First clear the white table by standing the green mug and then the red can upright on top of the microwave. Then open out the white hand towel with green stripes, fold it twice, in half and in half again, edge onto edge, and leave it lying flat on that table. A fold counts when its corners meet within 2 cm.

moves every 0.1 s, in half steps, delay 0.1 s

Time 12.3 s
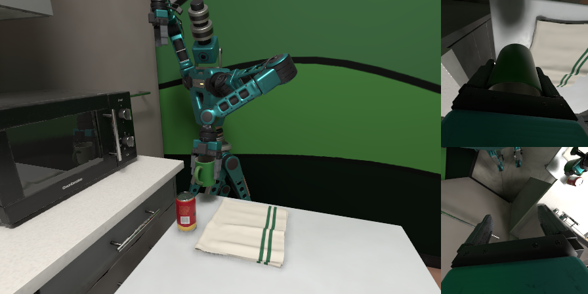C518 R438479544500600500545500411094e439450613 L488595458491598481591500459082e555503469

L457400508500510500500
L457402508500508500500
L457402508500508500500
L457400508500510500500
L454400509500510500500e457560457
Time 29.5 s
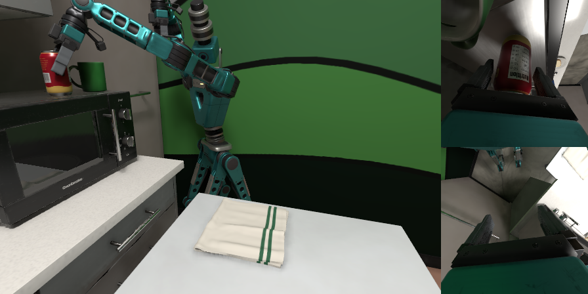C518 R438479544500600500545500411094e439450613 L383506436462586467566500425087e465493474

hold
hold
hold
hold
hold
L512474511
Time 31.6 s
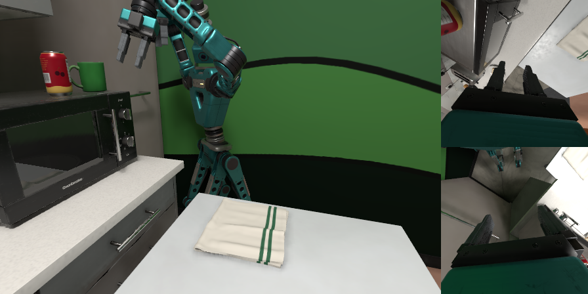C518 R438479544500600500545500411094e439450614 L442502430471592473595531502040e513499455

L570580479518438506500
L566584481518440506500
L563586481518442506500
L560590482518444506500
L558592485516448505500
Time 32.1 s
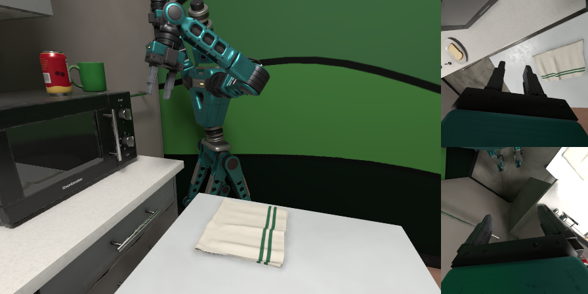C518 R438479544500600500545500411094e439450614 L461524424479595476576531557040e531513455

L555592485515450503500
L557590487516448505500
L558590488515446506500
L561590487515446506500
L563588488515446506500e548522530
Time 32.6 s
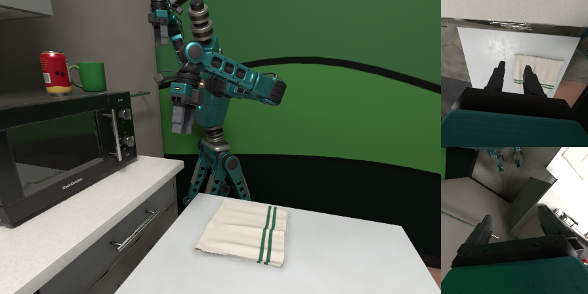C518 R438479544500600500545500411094e439450614 L477549420486597481536523591040e547522461

L564584490515444506500e545522530
L567582492516444505500e542518530
L572582493513448502500e538514530
L575580495508452499500e537514531
L580576496507452497500e535514533
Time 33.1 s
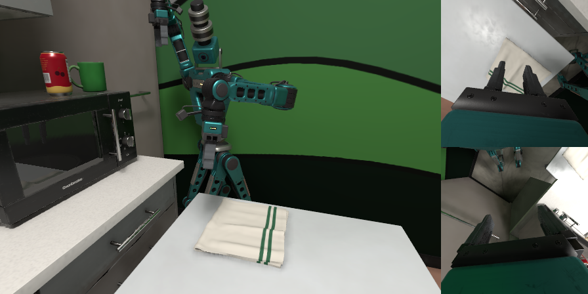C518 R438479544500600500545500411094e439451613 L495573418489599489484509598040e559527469

L581572497506450499500e534514535
L584568499507450497500
L585566502508450499500
L589564503507448497500
L591560504507448497500e522512528
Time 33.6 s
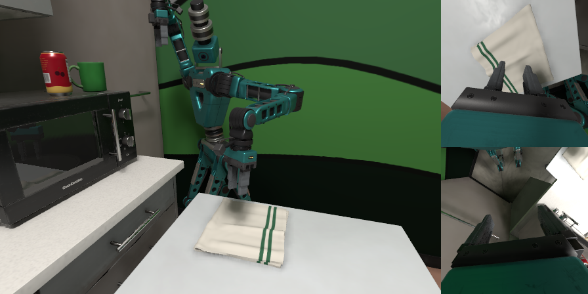C518 R438479544500600500545500411094e439450614 L518593417495600492440503580040e568530478

L591560504507450497500e518514526
L588560504507450497500e513514519
L585560505507450497500e508514513
L574560504507454497500e501516506
L548558502504472498500
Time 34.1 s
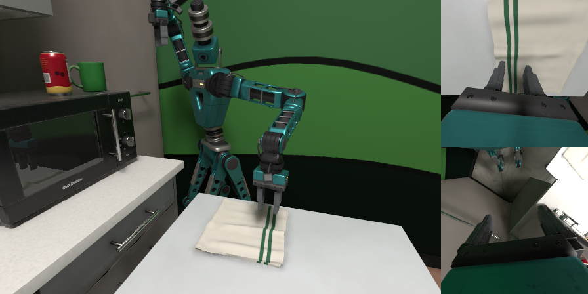C518 R438479544500600500545500411094e439450613 L543610418499600498410500543040e572533484

L519550501
L504528501
L500508500500500500500
hold
hold
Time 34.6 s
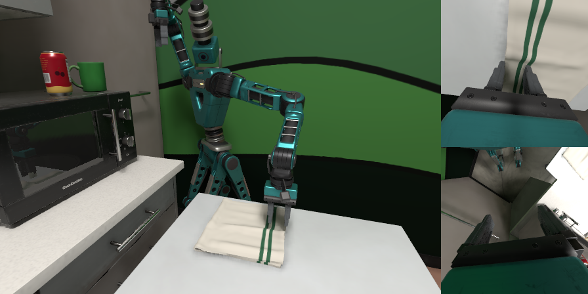C518 R438479544500600500545500411094e439450613 L549620419500600500405500531040e571536483

L498516503
L495532506500502500500
L495534504
L497530500e492516497
L500528500
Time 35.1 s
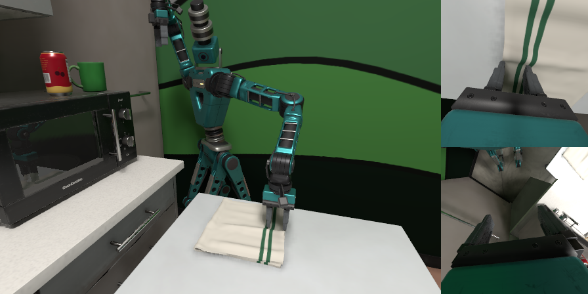C518 R438479544500600500545500411094e439450613 L548627420500600500405500532040e569538481

L502524501
L500514500
hold
hold
L502506501
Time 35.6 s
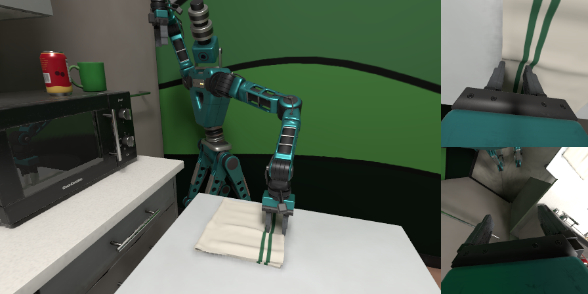C518 R438479545500600500545500411094e439450614 L548630420500600500405500531040e568539481

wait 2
L502506501500500500490
L502506501500500500490
L502506501500500500490
hold
L502506501500500500490
hold
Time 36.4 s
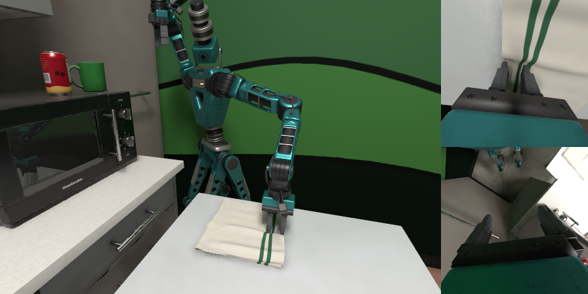C518 R438479545500600500545500411094e439450614 L548630420500600500405500531030e568539481

hold
hold
L502506501501500498497
hold
L502506501500500500490
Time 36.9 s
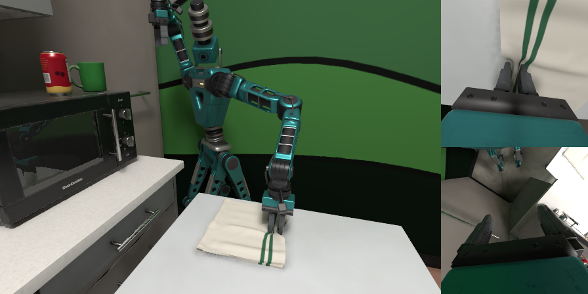C518 R438479545500600500545500411094e439450614 L548630420500600500405500532020e568539481

L502506501500500500490
L503508502500500500494
L503508502503500500494
L503508502503500500494
L502508501500500500495
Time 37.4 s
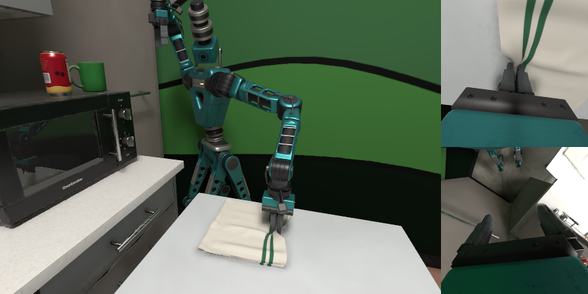C518 R438479545500600500545500411094e439450614 L548630419500600500405500532009e568539480

L506502502500500500495
L513494499500500500495
L516488499
L514482498
L510486497
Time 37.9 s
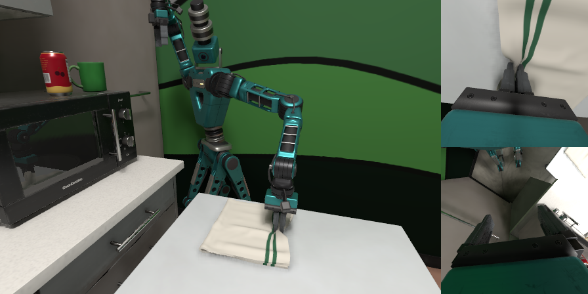C518 R438479544500600500545500411094e439450613 L551628419500600500405500532009e569539482

hold
hold
hold
L524500490497500498500
L550500482494500495500
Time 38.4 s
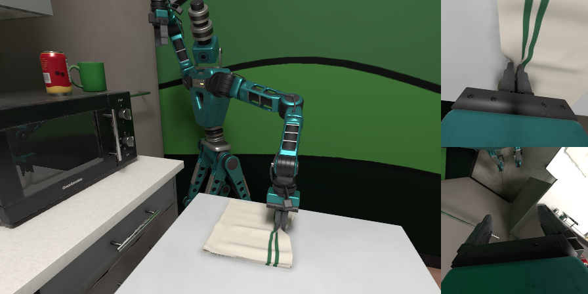C518 R438479544500600500545500411094e439450613 L552627419500600499405500532009e570538482

L566500476492498494500e503508507
L573500474490498493500e503510507
L576500473489500492500e502508504
L577500472489500492500
L575500471489500492500
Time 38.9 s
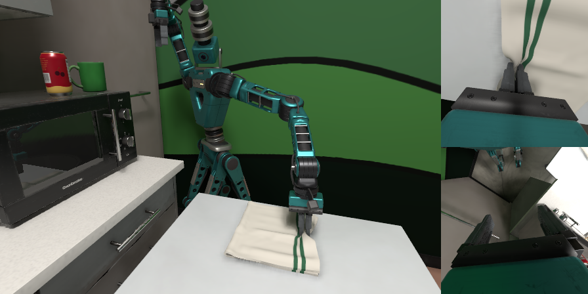C518 R438479544500600500545500411094e439450613 L573627411506599490405509531009e570540483

L573500474489500492500
L561500477490500493500
L547500482492500494522
L524500490
hold
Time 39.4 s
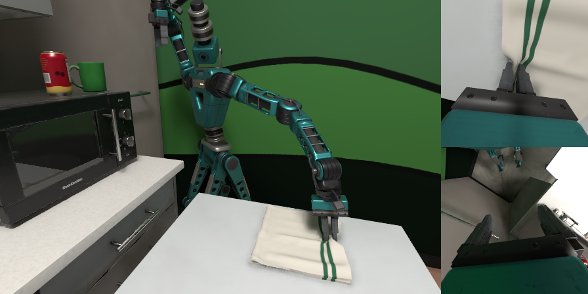C518 R438479544500600500545500411094e439450613 L587627406511598483406515530018e568542481

hold
hold
hold
L512490497
L522476494
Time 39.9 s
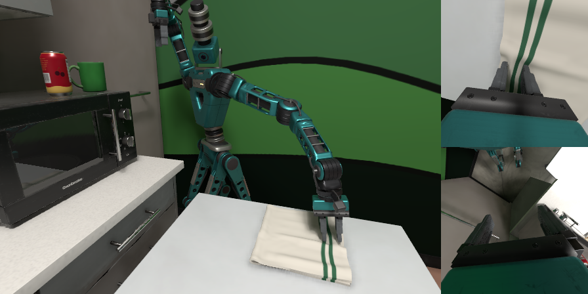C518 R438479544500600500545500411094e439450613 L588627406511598483406516530031e568542481

L517452497
L509434509502502501496
L511444530506518502500
L518466547512538504500e530484534
L524486562518550506500e524498539
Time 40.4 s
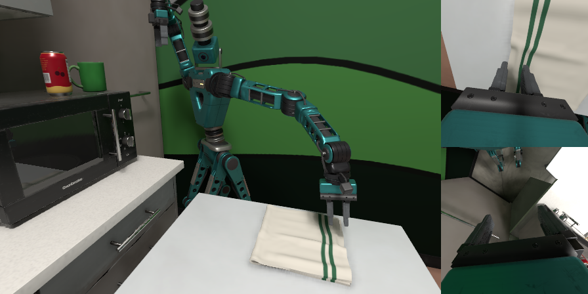C518 R438479544500600500545500411094e439450613 L593613411508599486411513544027e574534487

L527498572521554505500
L526508570518552506500
L521516560516546505500
L515530538510528503500
L505538514
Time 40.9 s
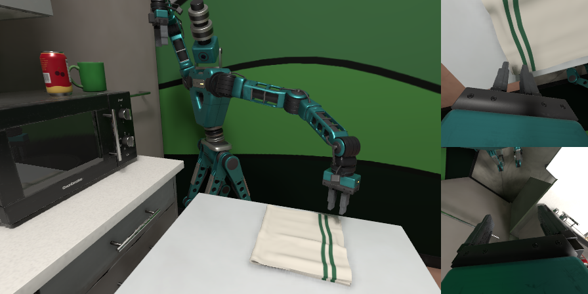C518 R438479544500600500545500411094e439450613 L599616427500600499437501578027e577535493

L502526501
L500508500500500500500
hold
hold
L500516503
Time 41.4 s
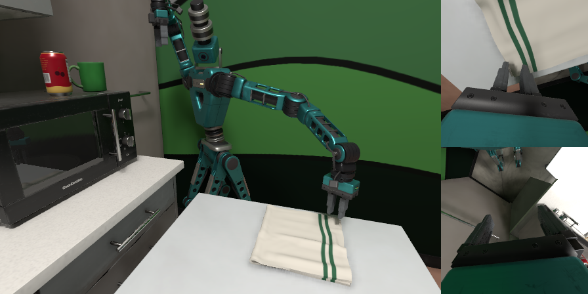C518 R438479544500600500545500411094e439450614 L599619428500600500437500578027e577537493

L499534504
L500536503
L500532500
L500530500
L500526500500502500500
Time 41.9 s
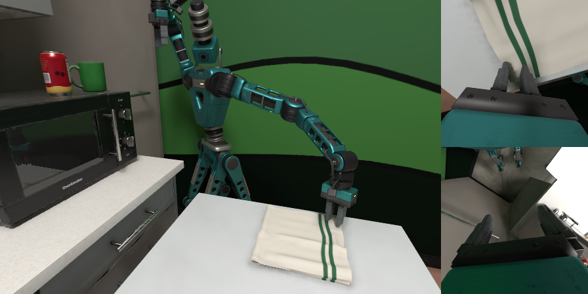C518 R438479544500600500545500411094e439450614 L599628428500600500437500578027e574543491

L500514500
L500504500
hold
hold
L499502502500500500490
L499502502500500500490
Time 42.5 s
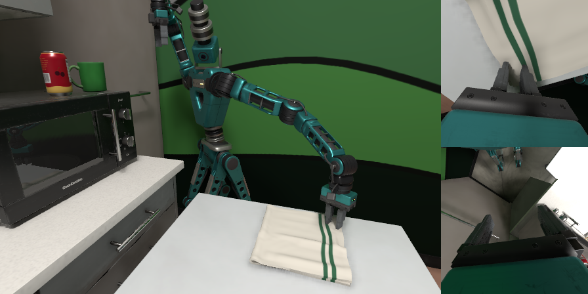C518 R438479544500600500545500411094e439450614 L599630428500600500438500578027e573544490

L500502500500500500490
L500502500500500500495
hold
hold
L502502501500498500494
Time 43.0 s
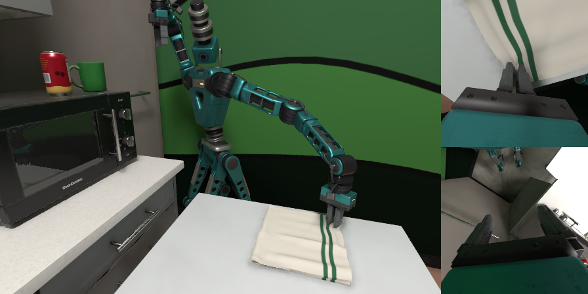C518 R438479544500600500545500411094e439450614 L599630428500600499438501578013e573544490

L502502501500498500494
hold
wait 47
L500500503
L495484504
L491466506
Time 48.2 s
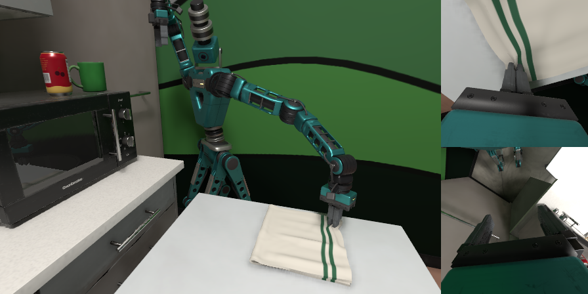C518 R438479544500600500545500411094e439450613 L599628428500600499437501578005e575542491

L486450505e523466526
L485442507e523464526
L488450506
L490466503
L494484501502500501500
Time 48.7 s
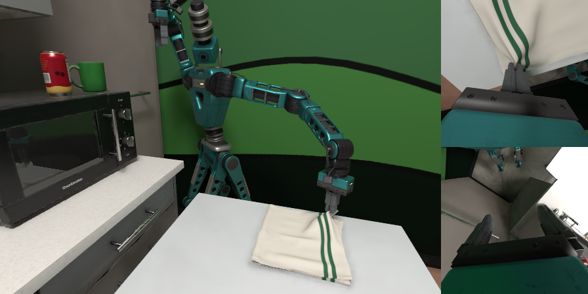C518 R438479544500600500545500411094e439450613 L595616430501600499437501578005e579535497

hold
L500500500
hold
L496496502500498500500
L480476508500492500500
L459454515500484500500
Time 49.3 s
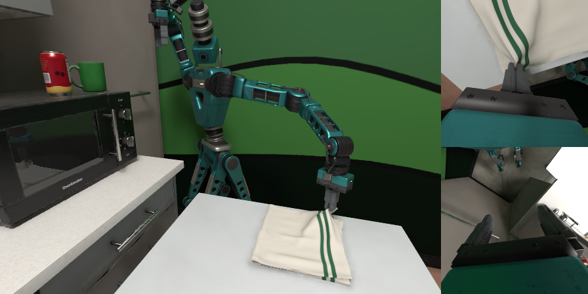C518 R438479544500600500545500411094e439450613 L595615430500600500437500578005e580533497

L440440521500476500500e518458533
L427434526500472500500e516458539
L417440529500472500500
L413450531500472503500
L408460535500472503500
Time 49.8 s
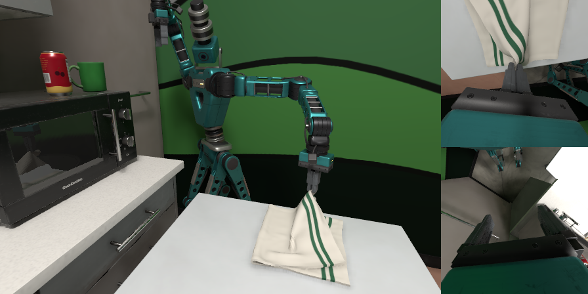C518 R438479544500600500545500411094e439450614 L575598437501600499420501560005e584520507

L404468534502474501500e501480508
L401476537502474501500e501488506
L400484539502474501500e498492496
L402494540502474501495e497494488
L402504540500474500500e494502478
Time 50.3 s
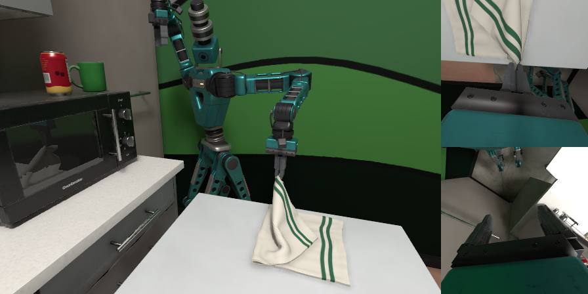C518 R438479544500600500545500411094e439450613 L551591446500600500409500541005e585516509

L401512542500474500500
L402520543502474501500
L408530542502472501500
L411538542500472503500e475522442
L415548540499470502500e468530435
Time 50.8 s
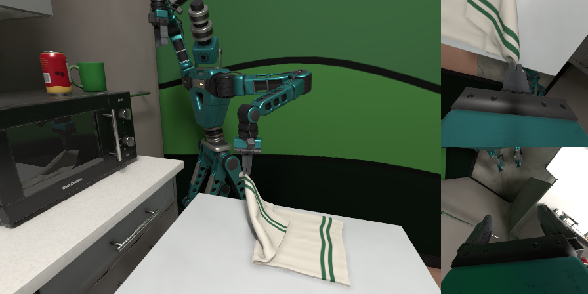C518 R438479544500600500545500411094e439450613 L525595457501600500402501517003e581517498

L419558537500470500500
L427566533500468500500
L437570529500468500500
L449568520499474502500e431508428
L459562510499482502500e427496430
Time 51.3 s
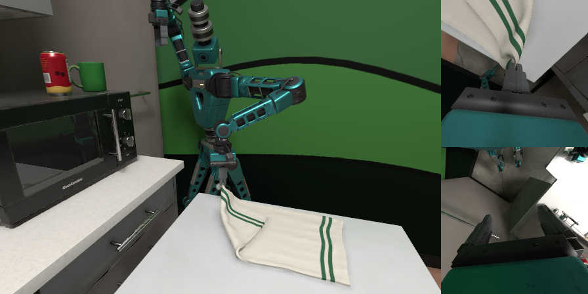C518 R438479544500600500545500411094e439451613 L504612467501600500401501489003e568523477

L467554501502488501500e431496442
L471546492e441502455
L476540485e449506468
L482532484499498502521
L490518490
